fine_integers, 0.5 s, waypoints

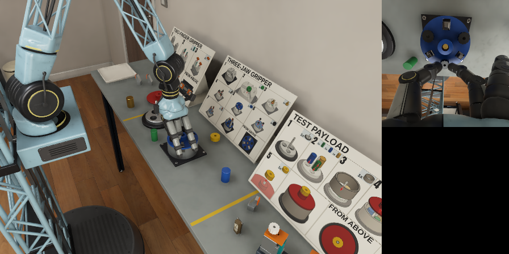R 472 -128 104, 1 0 -100, 5 -100 0, 12, tips 0 -19 175, 30 116 165, 0 16 177, -30 113 166. Camera 153 -910 784, 36 71 -61, 89 -45 0
47227,-12785,10356,31402,836,95,1196,0,-1941,17452,3034,11562,16482,0,1585,17697,-3034,11350,16570

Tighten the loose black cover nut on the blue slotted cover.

47097,-12616,10124,27580,-15098,-14,0,0,-1736,17394,3034,11824,16310,0,984,17534,-3034,11340,16579
